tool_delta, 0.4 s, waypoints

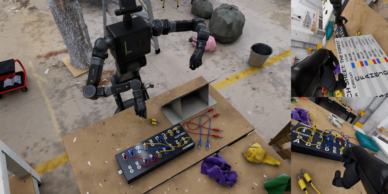R -36 1208 839, 14 98 -13, 14 -15 -98, 17, tips 17 25 107, 17 69 108, 6 44 74, -10 41 66, -22 39 60. L 328 1031 1099, 28 90 -32, 74 1 68, 16, tips 17 -25 106, 17 -69 108, 7 -44 74, -10 -40 66, -21 -39 59. Base. Camera 1365, -2 77 64, 100 3 0

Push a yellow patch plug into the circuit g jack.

R542448544498528542501t500500500i500500500m500500499r500500500l500500500 L500500500500500500501t500501501i500500500m500500500r500500499l500500500 B500500500
